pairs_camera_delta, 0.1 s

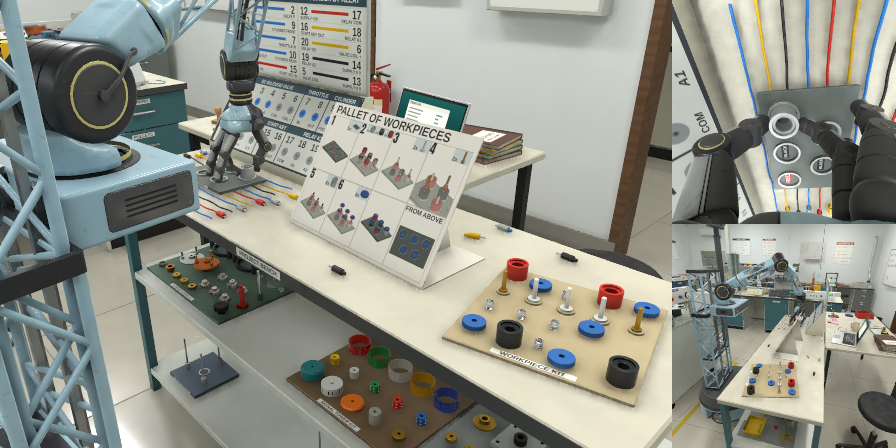R -248 -160 1639, 1 91 41, -84 23 -49, 34, tips 0 -29 176, 30 95 176, 0 27 178, -30 95 176. Base. Camera 566, -1 -91 -41

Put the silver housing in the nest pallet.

position x=+1 y=+3 z=+2 grip=-15 thumb thumb_x=+0 thumb_y=+11 thumb_z=-3 index index_x=+0 index_y=+0 index_z=+0 middle middle_x=+0 middle_y=-17 middle_z=-5 ring ring_x=+0 ring_y=+0 ring_z=+0 | base forward=+0 left=+0 turn_left=+0.0
